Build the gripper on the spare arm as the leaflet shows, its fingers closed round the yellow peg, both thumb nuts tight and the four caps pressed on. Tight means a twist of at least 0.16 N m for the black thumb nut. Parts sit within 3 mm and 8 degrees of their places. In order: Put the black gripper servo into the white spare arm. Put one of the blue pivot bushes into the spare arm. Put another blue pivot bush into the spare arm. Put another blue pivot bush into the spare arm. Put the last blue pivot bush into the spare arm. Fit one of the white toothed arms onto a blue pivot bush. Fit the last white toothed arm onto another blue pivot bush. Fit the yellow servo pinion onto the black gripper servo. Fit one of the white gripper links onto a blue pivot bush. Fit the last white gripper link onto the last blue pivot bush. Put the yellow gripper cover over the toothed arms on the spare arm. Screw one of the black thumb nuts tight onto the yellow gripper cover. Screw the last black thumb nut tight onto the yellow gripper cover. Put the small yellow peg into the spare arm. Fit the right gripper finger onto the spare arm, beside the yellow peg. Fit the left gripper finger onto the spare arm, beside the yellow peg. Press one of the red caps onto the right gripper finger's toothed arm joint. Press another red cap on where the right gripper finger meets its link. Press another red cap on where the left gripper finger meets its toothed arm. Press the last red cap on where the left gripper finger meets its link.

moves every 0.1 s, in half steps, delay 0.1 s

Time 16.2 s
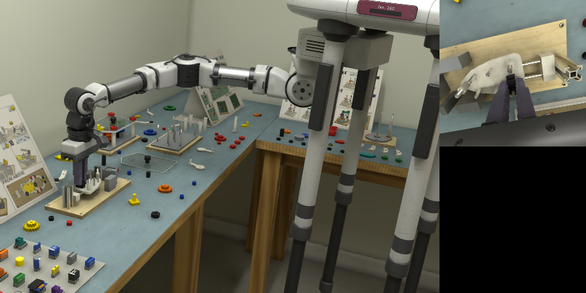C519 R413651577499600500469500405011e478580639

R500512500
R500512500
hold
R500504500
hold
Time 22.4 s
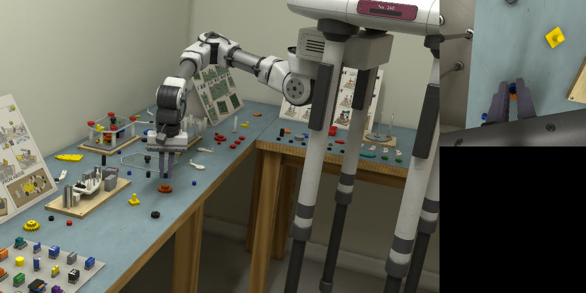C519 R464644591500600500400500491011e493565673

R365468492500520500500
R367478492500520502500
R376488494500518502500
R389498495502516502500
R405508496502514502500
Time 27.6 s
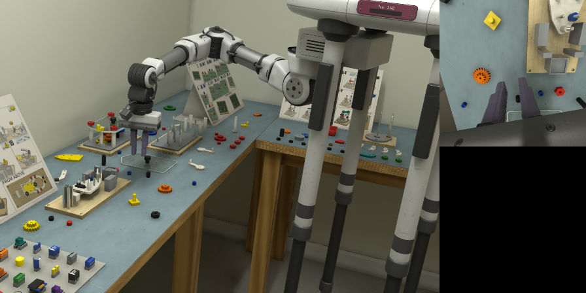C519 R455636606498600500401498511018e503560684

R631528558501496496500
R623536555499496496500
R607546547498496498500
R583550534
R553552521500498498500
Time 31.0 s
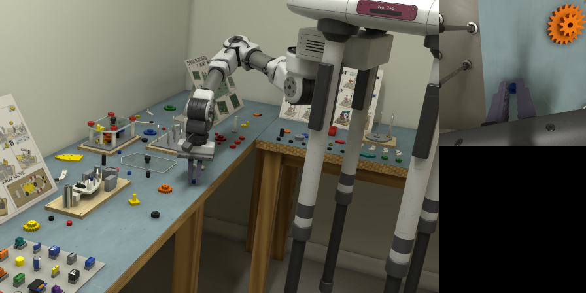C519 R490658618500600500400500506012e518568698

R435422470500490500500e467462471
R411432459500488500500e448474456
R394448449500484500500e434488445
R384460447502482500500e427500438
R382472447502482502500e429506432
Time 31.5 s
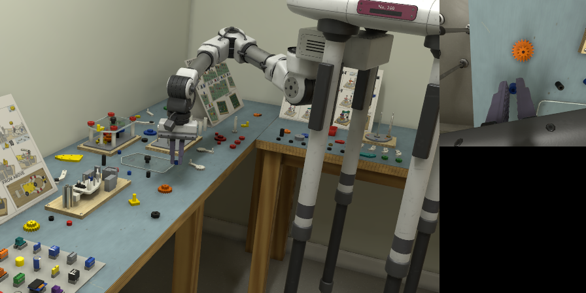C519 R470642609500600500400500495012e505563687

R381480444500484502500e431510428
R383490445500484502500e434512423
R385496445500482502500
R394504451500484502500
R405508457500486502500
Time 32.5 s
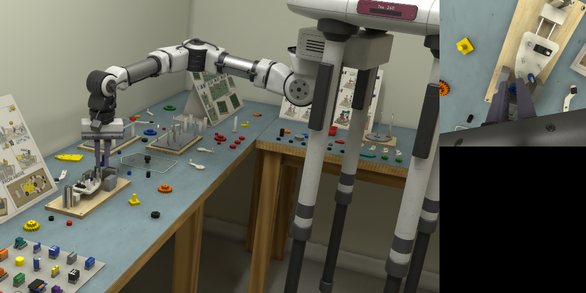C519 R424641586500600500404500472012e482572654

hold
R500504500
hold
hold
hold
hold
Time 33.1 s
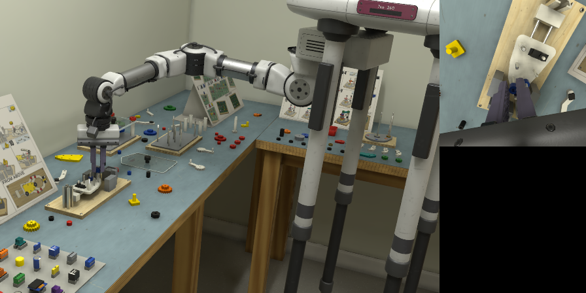C519 R423644586499600500404500472012e482572653

R500504500
R500508500
R500510500
R500508500
R500510500
R500512500
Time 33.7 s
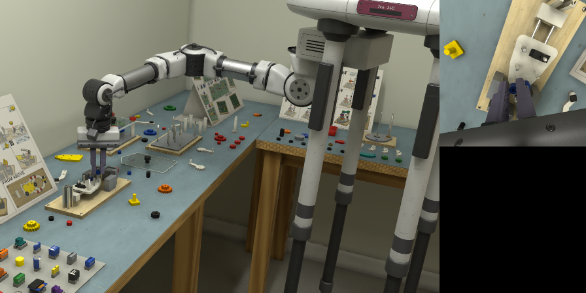C519 R423646586500600500404500472012e482574653

R500512500
R500512500
R500512500
R500512500
R500512500
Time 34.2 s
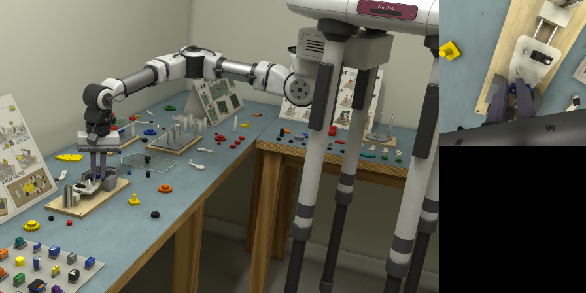C519 R423649586499600500404500472012e482575653

R500512500
R500512500
R500512500
R500510500
hold
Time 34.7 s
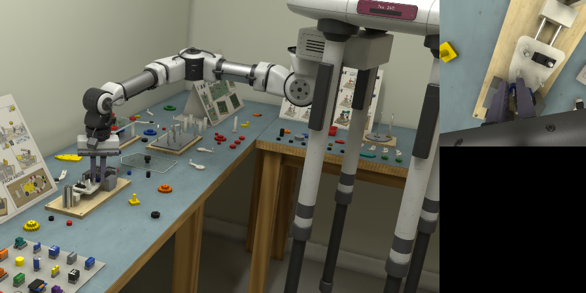C519 R423652586500600500404500472012e482577653

hold
R500502500498500500510
R500502500498500500503
hold
hold
hold
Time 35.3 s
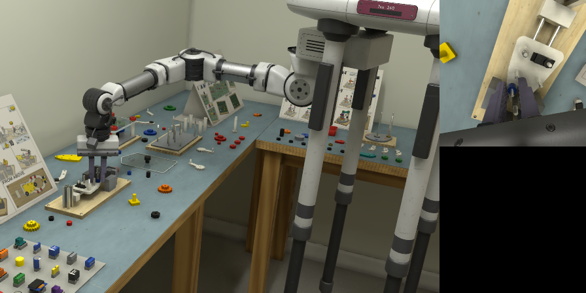C519 R423653586500600499404500472015e482577653

hold
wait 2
R500496502
R500480502
R500462500
R500452498
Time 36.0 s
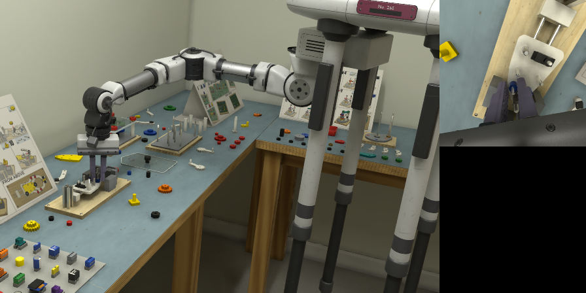C519 R423649586500600499404499472015e482575654

R503454505502502500500
R508460522502508500500
R514466540500516500500
R522474562500524500500
R528482580500530500500
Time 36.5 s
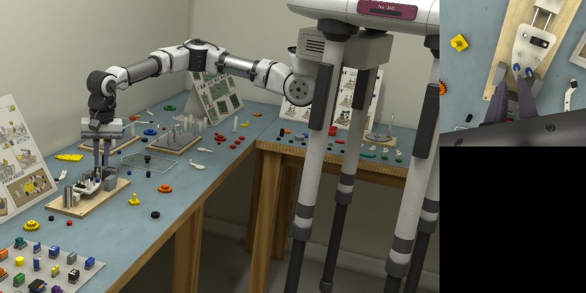C519 R426639593499600500402499481015e485569661

R536492600500538498500
R540500613500544498500
R543514617500546498500
R540528611500544498500
R534544593500536498500
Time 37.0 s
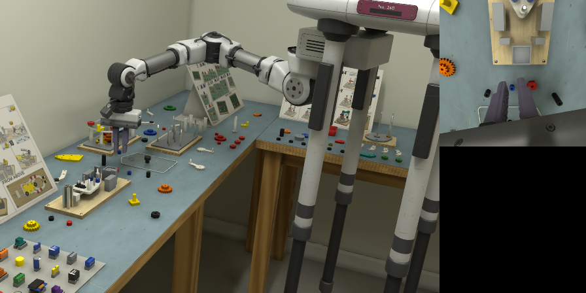C519 R435641621500600500402500518015e499566682

R526554573500528500500
R517554544500518500500
R508546522
R503526507500502500500
hold
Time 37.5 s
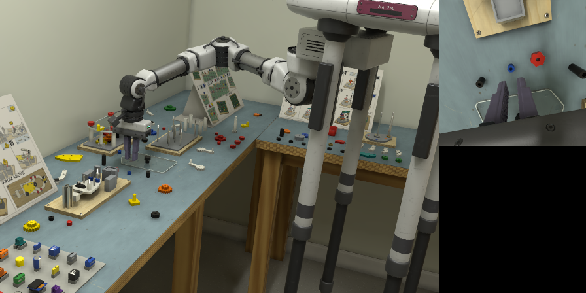C519 R439652631500600500405500532015e505571688

R500500500
hold
R500500500500500500511
R499504496
R498510491
R497518487500500498500
R495524485
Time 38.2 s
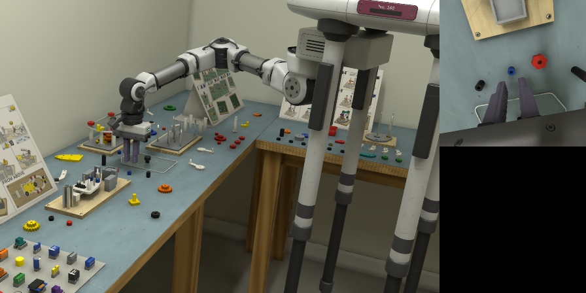C519 R438654630500600500405500532026e504572687

R497528487
R499528494
R500526498
R500524500
R500518500
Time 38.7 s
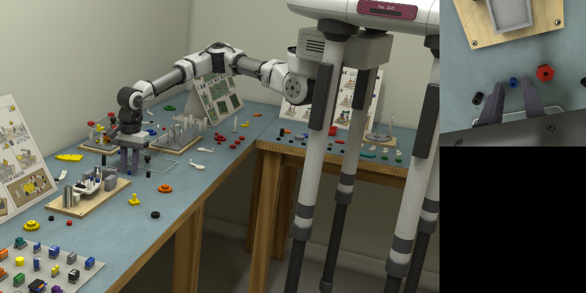C519 R438661628501600500405500532026e502576686

R500510502
R500504500
R500502500
hold
hold
R500500500500500500474
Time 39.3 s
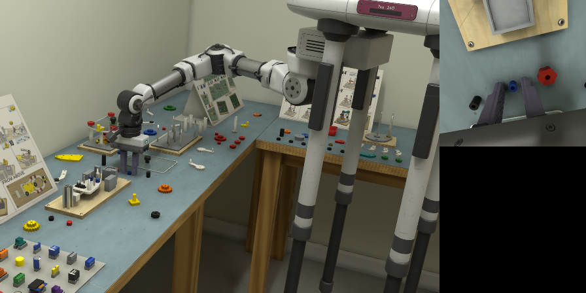C519 R438662628500600500405500532026e502577686

hold
hold
hold
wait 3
R500486500
R500466500
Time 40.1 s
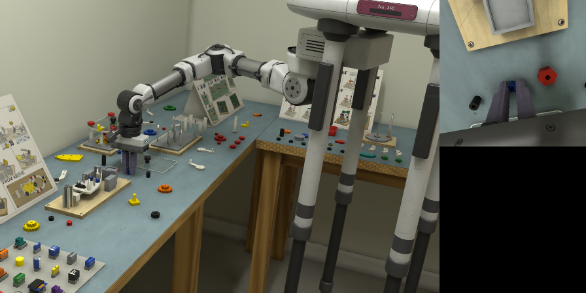C519 R438662628500600500405500532012e502576686

R495436493500504500500
R488414481500506500500
R478406461500510500500
R468414440500516500500
R456432419500522500500
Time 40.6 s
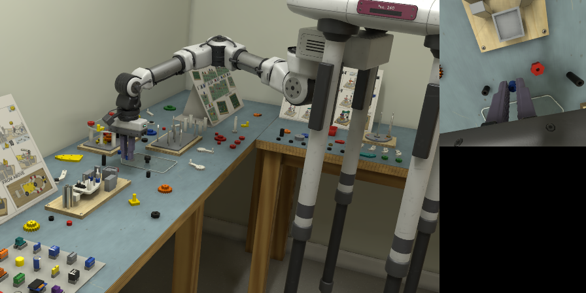C519 R435644623500600500407500537012e499567681

R446452405500526500500
R442472398500528500500
R443490394500530502500
R449506403502528502500
R455516415502524502500
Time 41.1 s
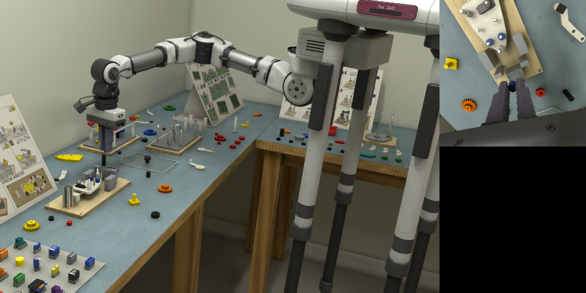C519 R422635598500600500418501558012e485566659

R461522431500518502500
R469528444500514502500
R479532465500510502500
R488534481500506502500
R495528493
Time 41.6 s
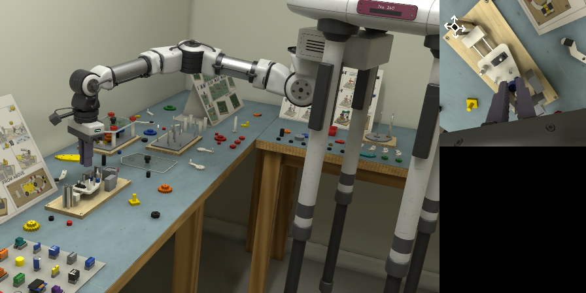C519 R414641584500600500427500568012e480571645

hold
hold
hold
R500500500
R500504500
R500508500
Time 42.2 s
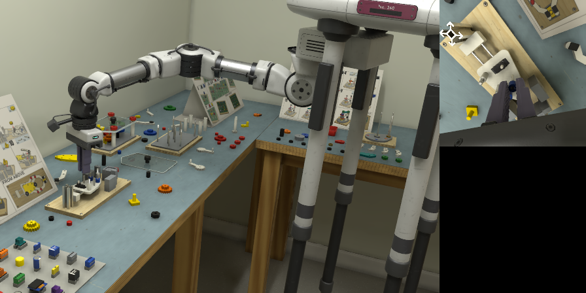C519 R414644583499600500427500569012e479572645

R500510500
R500510500
R500510500
R500510500
R500512500
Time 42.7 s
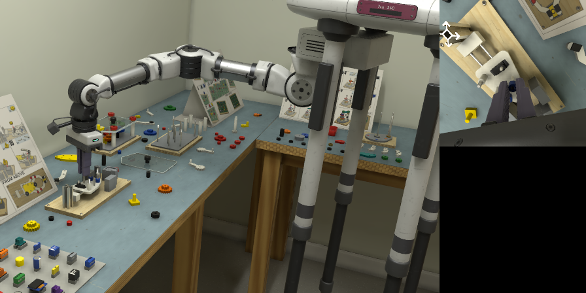C519 R414647583499600500427500569012e479574644

R500512500
R500512500
R500512500
R500512500
R500512500
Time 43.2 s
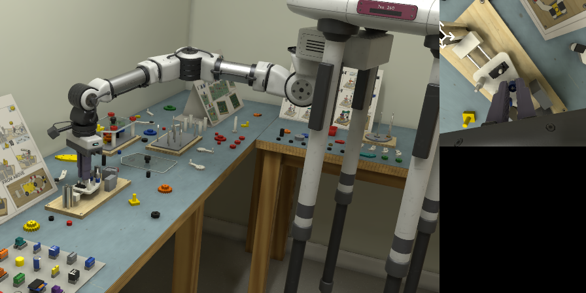C519 R414650583499600500427500569012e479575644

R500512500
R500512500
R500510500
hold
hold
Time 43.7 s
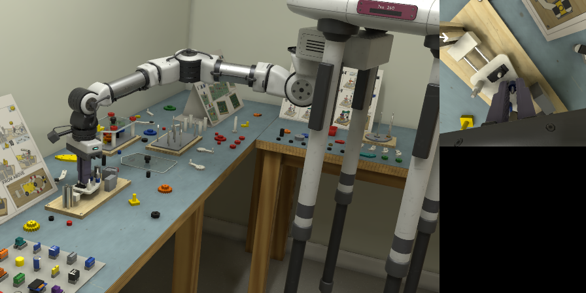C519 R414652583499600500427500569012e479576644

R500502500500500500514
hold
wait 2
R500498500
R500486500
R500470500
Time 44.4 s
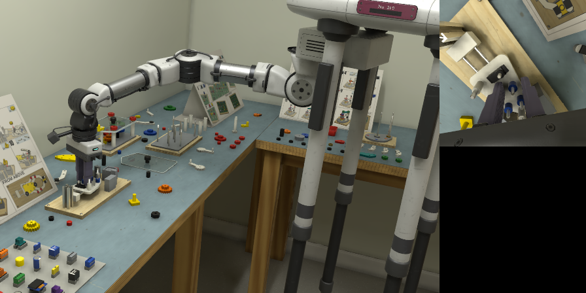C519 R414652583499600500427500569026e479576644

R500456500
R500452500
R501454515502492498500
R505464534503478496500
R506470559503462496500
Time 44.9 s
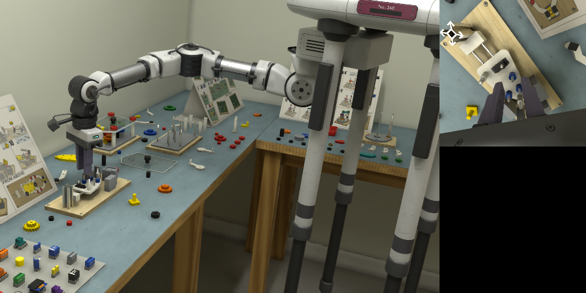C519 R414642585500600501425499566026e480570646

R510476578505450497500
R512478597507438497500
R515480614509428496500
R514484628509420496500
R515490634511414498500
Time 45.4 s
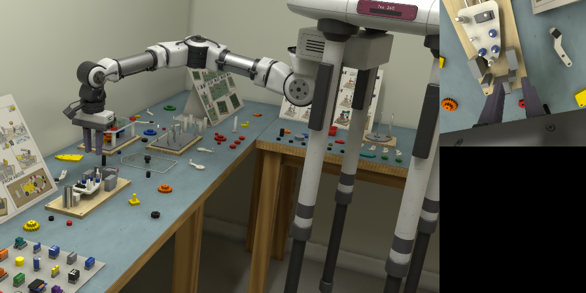C519 R417636608501600507402499521026e487566663

R514494638510410500500
R514498638512408502500
R512504637510410502500
R513512633509410504500
R511522631509412506500
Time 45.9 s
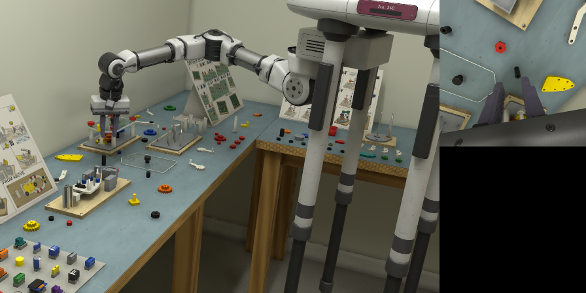C519 R420635643491599513416499446026e503564685

R512534625507416508500
R511546604505428507500
R507556581503444507500
R504556550503464505500
R502550527502482502500
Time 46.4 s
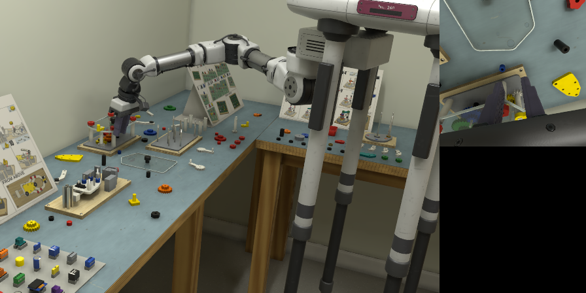C519 R422646669478597508463499407026e517571698

R502534509502492500500
hold
R500502500
hold
hold
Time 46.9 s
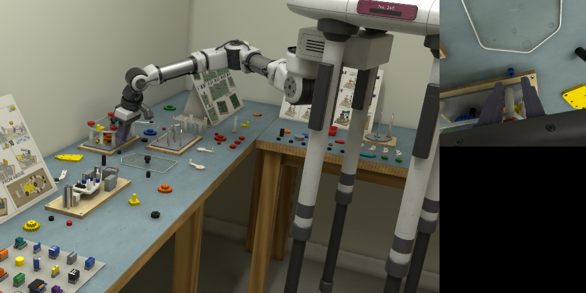C519 R423652671477597508468500405026e518574699

R500514500
R500528502
R502538502
R502536502
R502532500
R500528500
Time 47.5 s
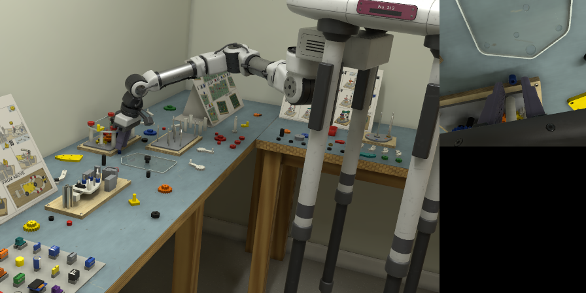C519 R423659672477597508468500405026e517578698

R500520502
R500512500
hold
hold
R500500500
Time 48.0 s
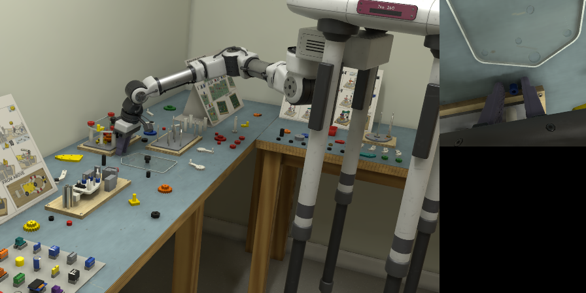C519 R423662672477597508468500405026e517579698

hold
hold
R500500500498500500474
hold
hold
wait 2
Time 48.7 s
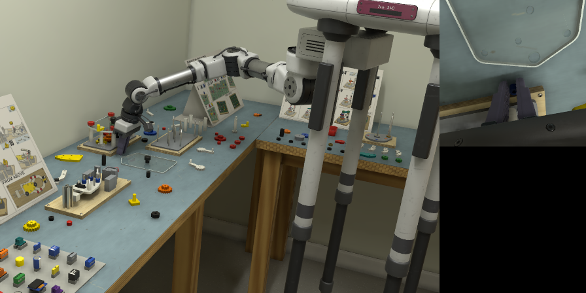C519 R423662672477597507468500405012e517580698

hold
R500488500
R500468498
R499446487500502500500
R499436467500504500500
R499434438500508500500
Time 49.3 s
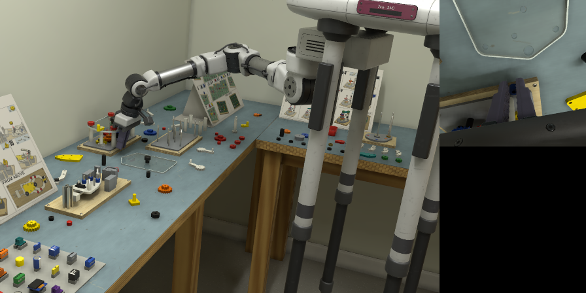C519 R423653669477597507467499406011e517574698

R498438412500510500500
R500446385500512500500
R501456369500514500500
R501466361500514500500
R499474359500514500500
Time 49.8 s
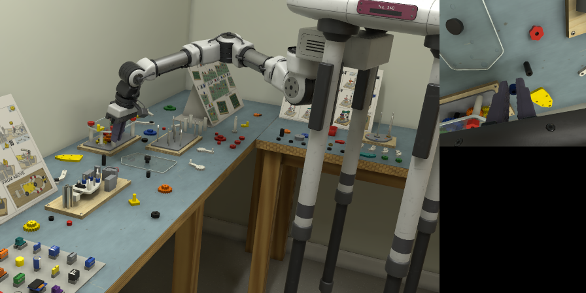C519 R423641641478597510457499410011e506566688

R498482363500514500500
R499488367500514500500
R499494371500514500500
R499498371500514500500
R500502375500514500500
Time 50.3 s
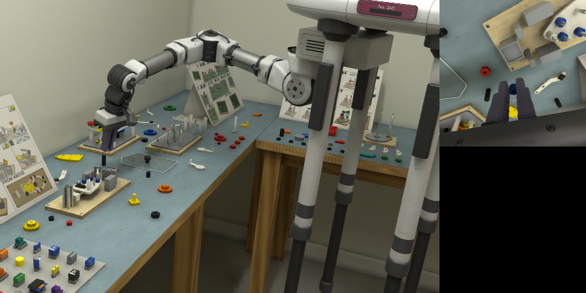C519 R423638607479597513446499416011e490564668

R500506382500512500500
R499510398500510500500
R498514414500508500500
R499520436500506502500
R500528459500504502500
